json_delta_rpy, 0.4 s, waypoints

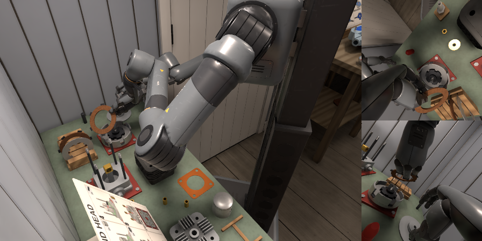R 505 -8 89, 39 31 -87, 68 54 50, 64, tips 17 6 124, 27 86 125, 6 87 125, -13 40 67. L 497 132 142, 71 47 -53, 15 64 76, 0, tips 17 -40 123, 24 -55 124, 6 -54 125, -14 -42 57. Base. Camera 69 783 743, 20 -72 -66, -97 -25 -2

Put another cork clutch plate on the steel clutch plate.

{"right": {"position": {"x": 0.3, "y": -0.2, "z": 0.8}, "thumb": {"thumb_x": -0.1, "thumb_y": -0.5, "thumb_z": 0.0}, "index": {"index_x": -0.3, "index_y": 0.1, "index_z": 0.0}, "middle": {"middle_x": 0.0, "middle_y": 0.9, "middle_z": -0.3}, "ring": {"ring_x": -0.3, "ring_y": 0.6, "ring_z": -0.7}}, "left": {"position": {"x": -14.5, "y": -3.8, "z": -15.0}, "rotation": {"roll": 10.6, "pitch": 3.6, "yaw": -12.8}, "thumb": {"thumb_x": 4.1, "thumb_y": -27.7, "thumb_z": -13.6}, "index": {"index_x": -1.0, "index_y": 14.0, "index_z": -6.0}, "middle": {"middle_x": 0.0, "middle_y": 14.5, "middle_z": -7.8}, "ring": {"ring_x": 0.2, "ring_y": 0.8, "ring_z": 0.4}}}
